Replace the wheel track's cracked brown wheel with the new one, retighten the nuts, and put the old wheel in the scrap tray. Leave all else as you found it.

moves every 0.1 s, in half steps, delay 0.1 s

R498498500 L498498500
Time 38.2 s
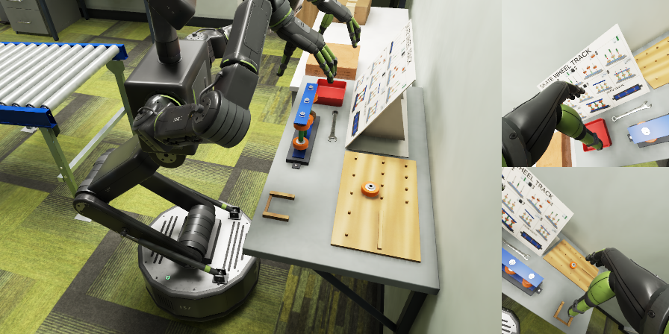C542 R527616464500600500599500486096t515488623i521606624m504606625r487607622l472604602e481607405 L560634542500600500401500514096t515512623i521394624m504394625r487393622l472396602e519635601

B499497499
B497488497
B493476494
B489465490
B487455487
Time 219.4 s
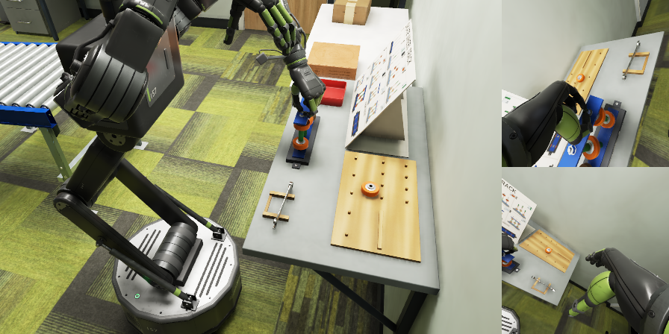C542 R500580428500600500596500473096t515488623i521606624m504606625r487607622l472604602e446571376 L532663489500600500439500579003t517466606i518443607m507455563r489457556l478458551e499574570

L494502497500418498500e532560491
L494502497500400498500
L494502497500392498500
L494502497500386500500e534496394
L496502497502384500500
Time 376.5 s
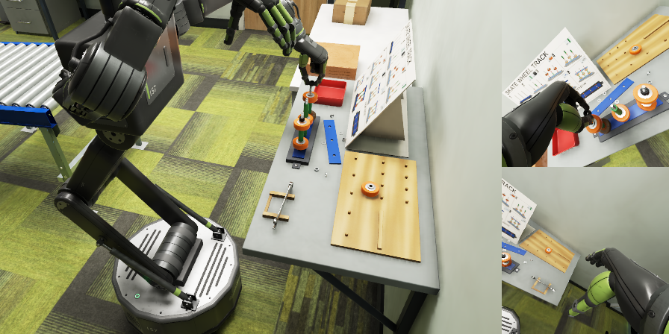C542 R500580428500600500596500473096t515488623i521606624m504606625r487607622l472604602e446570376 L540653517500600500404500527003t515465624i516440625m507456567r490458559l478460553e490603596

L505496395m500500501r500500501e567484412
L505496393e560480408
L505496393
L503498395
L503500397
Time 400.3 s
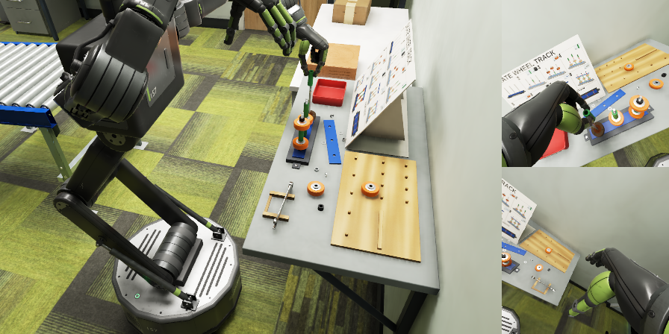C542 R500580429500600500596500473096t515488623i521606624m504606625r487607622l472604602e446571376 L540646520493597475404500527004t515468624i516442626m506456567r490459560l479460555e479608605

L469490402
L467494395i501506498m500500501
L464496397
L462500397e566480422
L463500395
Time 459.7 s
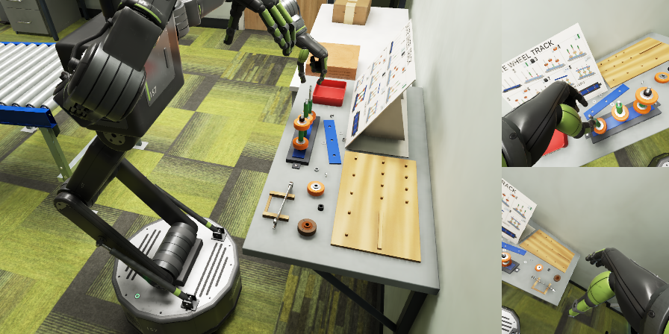C542 R500580428500600500596500473096t515488623i521606624m504606625r487607622l472604602e446570376 L541654525494597475404501527019t515477624i515429625m507457574r490460566l478461560e476609607

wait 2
L498498500
Lt500503501i500495501m499500504
Lt499514502i500486502m499496521
Lt500526501i503476501m498475542
Lt500529498i507473498m499451545
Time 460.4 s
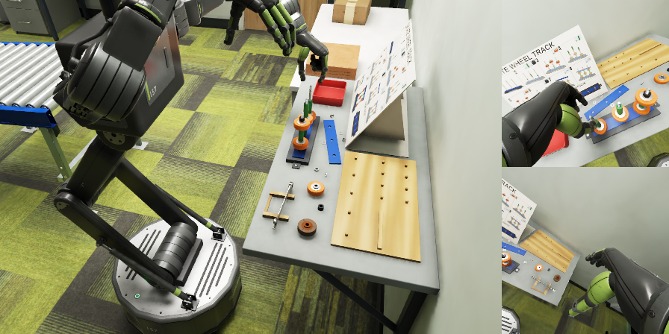C542 R500580428500600500596500473096t515488623i521606624m504606625r487607622l472604602e446570376 L541654525493597475404500527027t515482626i515423627m506457581r490460566l478461560e476608606

Lt501521496i508480497m500449528
Lt500511497i506489497m502461508
Lm502480500
hold
Li500499500
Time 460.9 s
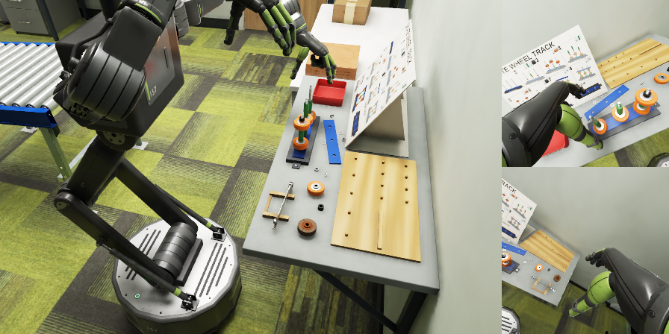C542 R500580428500600500596500473096t515488623i521606624m504606625r487607622l472604602e446570376 L541654525493597475404500527096t515512623i524395624m506397626r490460566l478461560e476608606

L494496485t500487502i500512502m500509500
L487492445504500501500t500488502i500517502m500511500
L483488406506500499500t500486501m500511500e571486449
L488488389509500495500t500490500i500508500m500511500e587478429
L492492387513500496500t500495500i499500500m500503500e589474417
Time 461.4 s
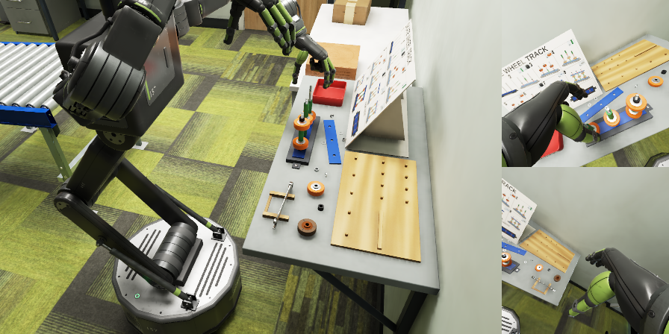C542 R500580429500600500596500473096t515488623i521606624m504606625r487607622l472604602e446570376 L539653515493597477404500527078t515500625i524410626m506405626r490460566l478461560e484607601

L492494387513500496500t500500499m500501500
L492496389511500496500t500495500i500501500m500503500
L490496389511500496500t501477498i500511499m500513498r500500498l501500498
L488496389513500496500t500498500i500502500m500504500r501500500l501500500
L488498389513500496500i500500499r500500501e547480376
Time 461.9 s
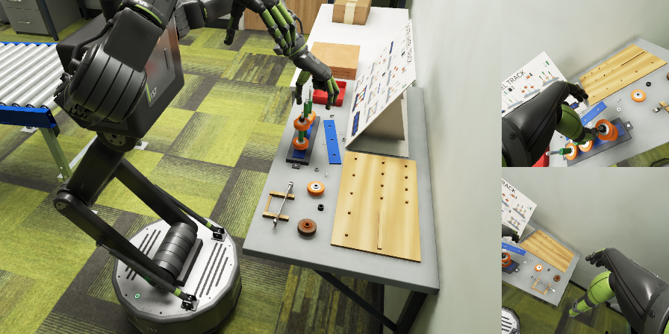C542 R500580428500600500596500473096t515488623i521606624m504606625r487607622l472604602e446570376 L538652485497599488404500527059t515488625i524414626m506414625r490460566l479461559e506602574

L488502391511500496500r500500501l500500501e533478374
L491510393511500496500
L495528404511500498500i500499500
L499560429506500499500
L503588454
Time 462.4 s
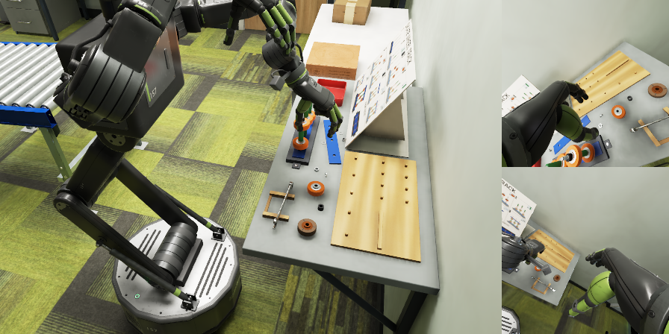C542 R500580428500600500596500473096t515488623i521606624m504606625r487607622l472604602e446570376 L536655456499600500404499527063t515492624i523414625m506414626r490460566l479461560e514599540

L507602471e502556462
L505600481e501552468
L504580490
L503556496
L500526500
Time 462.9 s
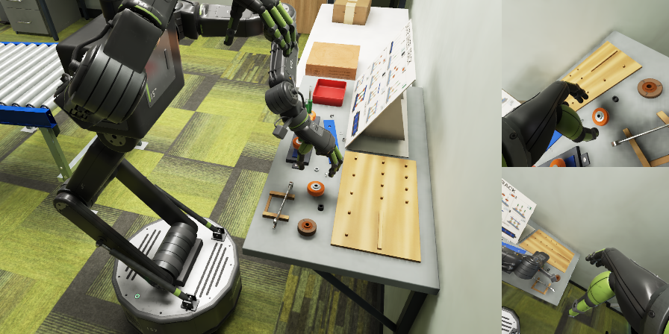C542 R500580428500600500596500473096t515488623i521606624m504606625r487607622l472604602e446570376 L537680447499600501404499527064t515492624i523413625m506414626r490460566l479461560e515612529

hold
hold
hold
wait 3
L501498504
L501498506
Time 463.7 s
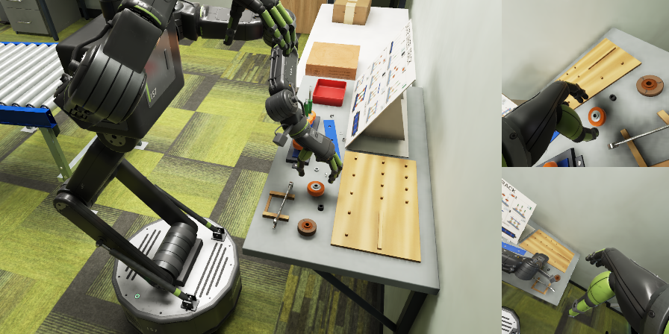C542 R500580428500600500596500473096t515488623i521606624m504606625r487607622l472604602e446570376 L538683447500600500404499527064t515492624i523413625m506414626r490460566l479461560e515615528

hold
hold
L498518502
L498536502
L498542502
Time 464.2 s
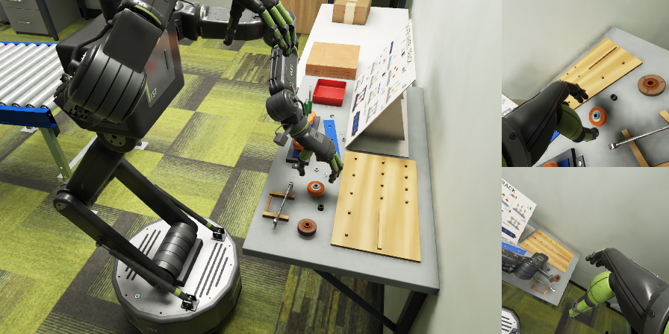C542 R500580428500600500596500473096t515488623i521606624m504606625r487607622l472604602e446570376 L538685447500600500404500527064t515492624i523413625m506414626r490460566l479461560e515616529

L498534502
L497532504
L497530504e497512493
L498518502
hold
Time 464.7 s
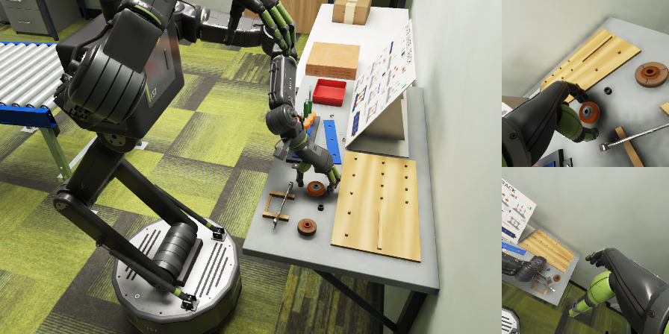C542 R500580428500600500596500473096t515488623i521606624m504606625r487607622l472604602e446570376 L538695448499600500404499527064t515492624i523413625m506414626r490460566l479461560e514622528

hold
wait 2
Lt500495500i500506500m500505500
hold
Lt500495500i500506500m500505500
Lt500496500i500505500m500505500
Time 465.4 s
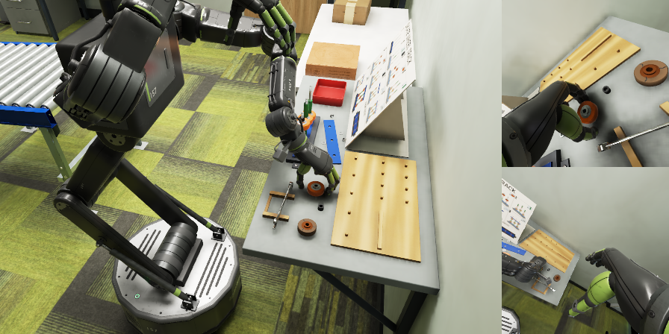C542 R500580428500600500596500473096t515488623i521606624m504606625r487607622l472604602e446570376 L538696447500600500404499527057t515489624i523418625m506417626r490460566l479461560e514622527

Lt500496500i500505500m500505500
Lt500496500i500505500m500506500
Lt500496500i500505500m500506500
Lt500496500i500505500m500506500
Lt500501500i500501500m500501499
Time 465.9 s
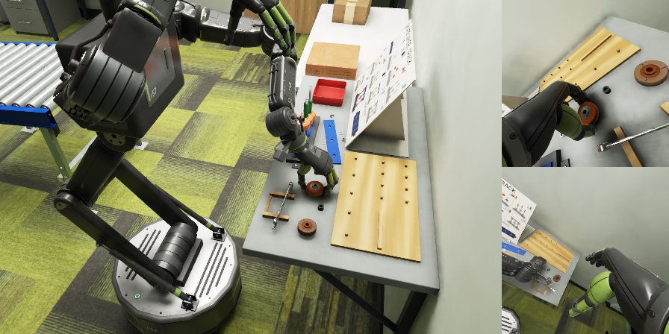C542 R500580428500600500596500473096t515488623i521606624m504606625r487607622l472604602e446570376 L538696447500600500404500527044t515484624i523425625m506425626r490460566l479461560e514622527

Lt500496499m500502499
Lt500491499i500502500m500503499r500500497l500500497
Ll501500497
Lt501491499i500504499m500505499r500500497
Li499505499m500506499r500500497l501499497
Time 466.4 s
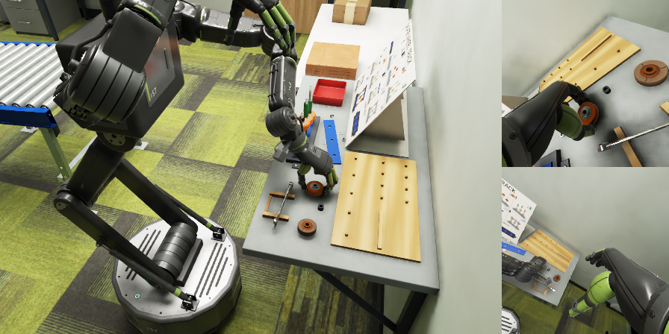C542 R500580428500600500596500473096t515488623i521606624m504606625r487607622l472604602e446570376 L538696447500600500404499527042t515483624i524426626m506425626r490460564l479461557e514622527

hold
Lr500500497l500500498
Li500504500r500500497l500500498
hold
hold
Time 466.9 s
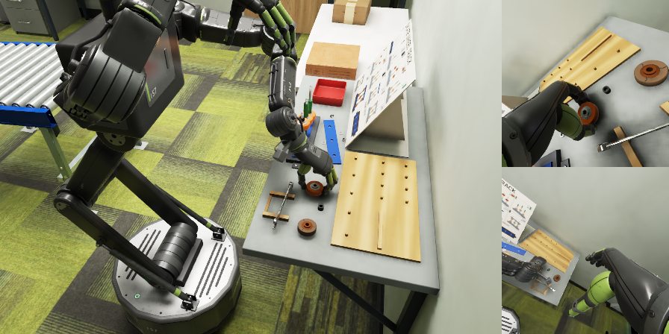C542 R500580428500600500596500473096t515488623i521606624m504606625r487607622l472604602e446570376 L538696447500600500404500527042t515483624i524426625m506426626r490460559l479460554e514622527

L500478502r500499499l500499499
L499458504
L498436512
L499424520r500499499l500499499
L499412528e506446535
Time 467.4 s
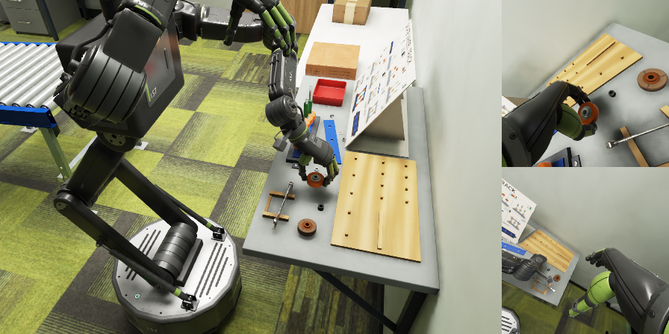C542 R500580428500600500596500473096t515488623i521606624m504606625r487607622l472604602e446570376 L538686449500600500404500527042t515483624i524426626m507426626r490459558l479459552e515618529

Re504502503 L500406535e504442539
L498402534t500492499r499499499e500444538
L499404532e496446534
L497412540
L498426552
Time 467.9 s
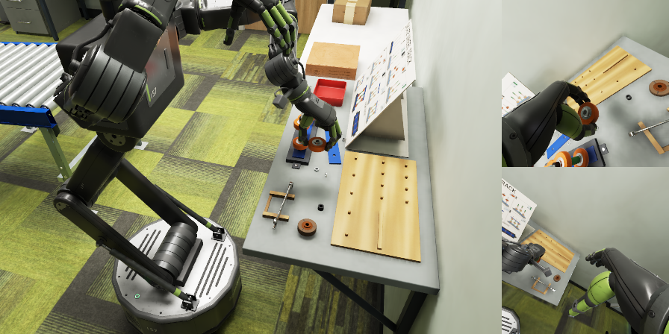C542 R500580428500600500596500473096t515488623i521606624m504606625r487607622l472604602e446570376 L538661457500600500404500527042t515483624i524427626m507426626r490458557l478458552e515603540

L500452573
L503478592
L504492602e476496597
L501494604
L500494601
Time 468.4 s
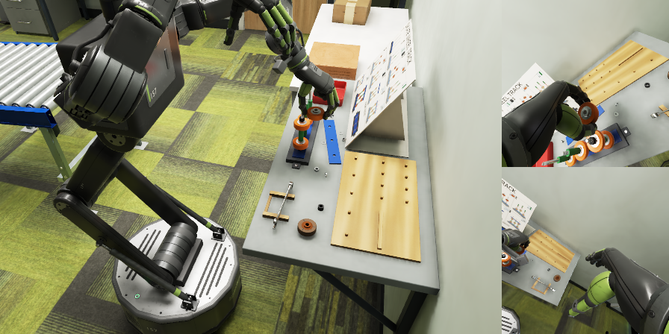C542 R500580428500600500596500473096t515488623i521606624m504606625r487607622l472604602e446571376 L539653480500600500404500527042t515483624i524427626m507426626r490458557l478458552e511598561

L500496597
L500496597
L500496599e443508586
L500494597e438508581
L501494593e435510574
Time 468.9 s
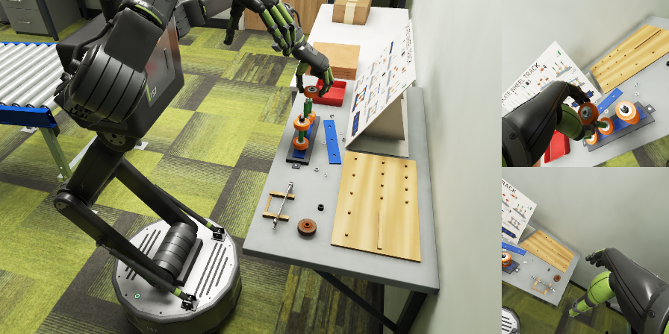C542 R500580428500600500596500473096t515488623i521606624m504606625r487607622l472604602e446570376 L539652507500600500404500527042t515483624i524427626m507426626r490458557l478458552e498600586

L502500577
L504506560t500494499i499502499m500504499
L505512541r500500501l501501501
L506512527r500500502
L502508512t500492500i500503500
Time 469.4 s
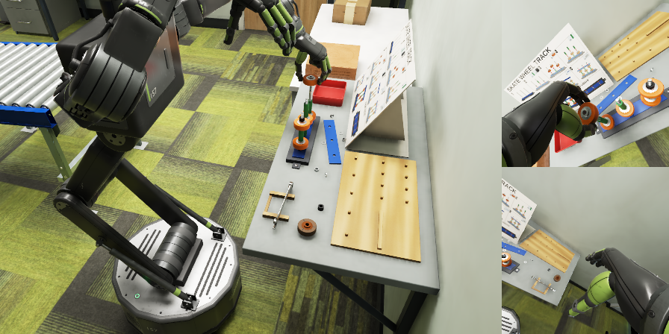C542 R500580428500600500596500473096t515488623i521606624m504606625r487607622l472604602e446571376 L540654524499600500404499527042t515484624i523426625m507426626r490458557l478459552e485604600

L499500504r500499500
L498496500500500498500t500491499i500504499
Lr500499499l500499499
Lm500505498r500500499
Lt500492499i499503500m500505499
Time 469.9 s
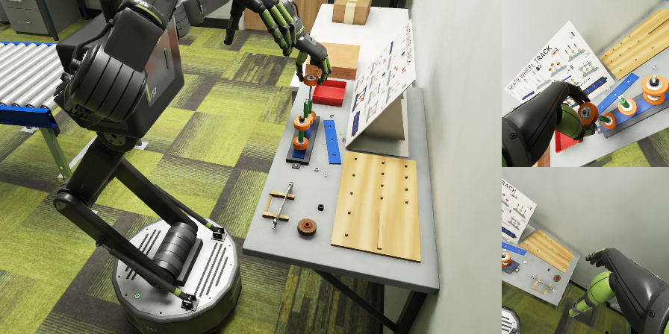C542 R500580428500600500596500473096t515488623i521606624m504606625r487607622l472604602e446571376 L541655525500600500404500527042t515483625i524427625m507426626r490457558l478459552e483605601

Lt501491499
hold
hold
Li500504499
L496498497
L495498495
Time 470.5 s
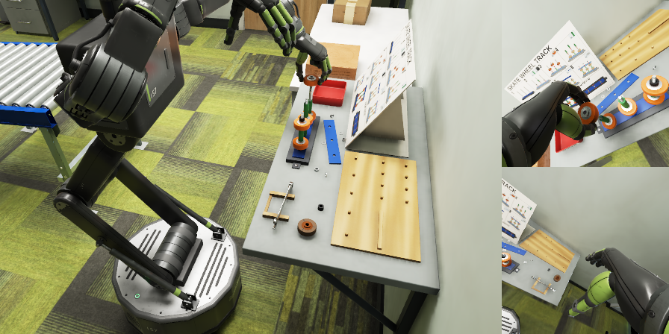C542 R500580428500600500596500473096t515488623i521606624m504606625r487607622l472604602e446571376 L541655525500600500404500527042t515483625i524426625m507426626r490457557l478458552e483605601

Lt500494499i499502500m500504499
Lt500493499i499503500l500501501
Lt500492499
Lt500491499i500504499m500505498
L498498500l501500500
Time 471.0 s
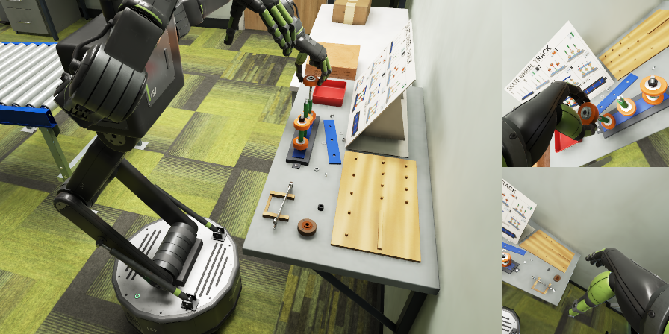C542 R500580428500600500596500473096t515488623i521606624m504606625r487607622l472604602e446571376 L541655525500600500404500527042t515483624i523426625m507426626r490457557l478459552e484605601

L500502502l501499499
L500504502
L500504502
L500502500
L500500500
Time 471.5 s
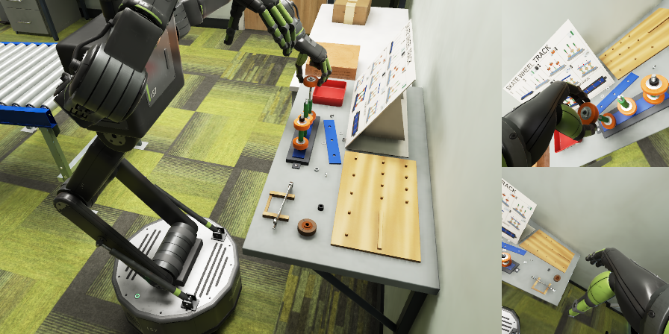C542 R500580428500600500596500473096t515488623i521606624m504606625r487607622l472604602e446571376 L541656525500600500404500527042t515483624i524427625m507426625r490458557l479458552e483605601

hold
L498498500
hold
L496498501
L494498499
hold
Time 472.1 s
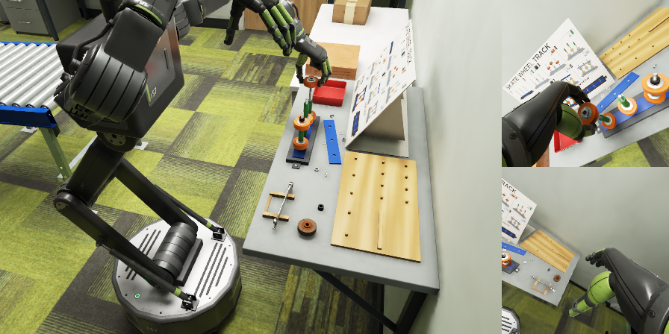C542 R500580428500600500596500473096t515488623i521606624m504606625r487607622l472604602e446571376 L541657526500600500404500527042t515483624i524427625m507426625r490458557l479458552e483605601

L499498496
hold
hold
L498500500
hold
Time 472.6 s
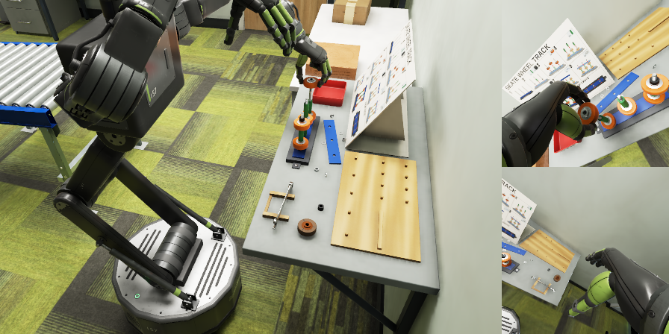C542 R500580428500600500596500473096t515488623i521606624m504606625r487607622l472604602e446571376 L541657525500600500404500527042t515483624i524427625m507426625r490458557l479458552e484605601

L498500500
L498500500
L498502500
hold
L496500499
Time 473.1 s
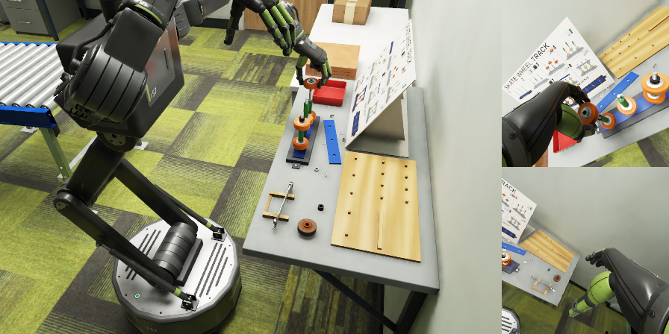C542 R500580428500600500596500473096t515488623i521606624m504606625r487607622l472604602e446571376 L541658525500600500404500527042t515483624i524427625m507426625r490458557l479458552e484606601

L496502499
L496504497
L498504498t502491499
L498506500
hold
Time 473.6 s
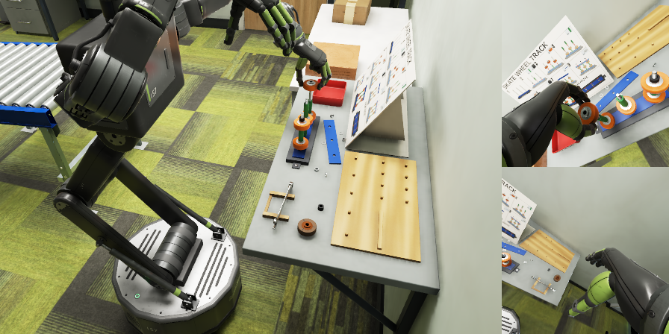C542 R500580428500600500596500473096t515488623i521606624m504606625r487607622l472604602e446571376 L541659525500600500404500527042t516483624i524427625m507426625r490458557l479458552e484606601

L496500499
hold
hold
L496514497
L496532497t499491499m500504500
L496536499
